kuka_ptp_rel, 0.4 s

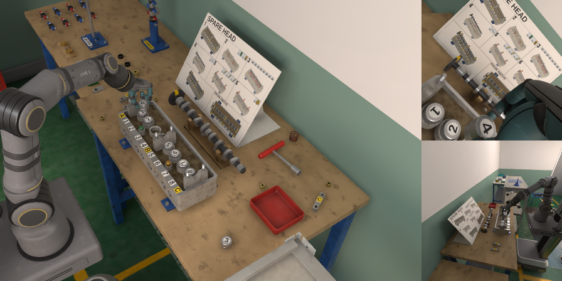R joints 9 5 43 108 -35 40 54, 466 202 195, 0 1 -100, 100 1 0, 15, tips 12 20 104, 13 57 105, 6 38 53. Torso joints 487. Base. Camera 67 -782 1101, 39 58 -72, 84 -54 2

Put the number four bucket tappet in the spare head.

PTP_REL {A1 3.65, A2 1.79, A3 -4.94, A4 7.17, A5 -2.60, A6 -10.99, A7 -2.54}
GRIP(0.3)
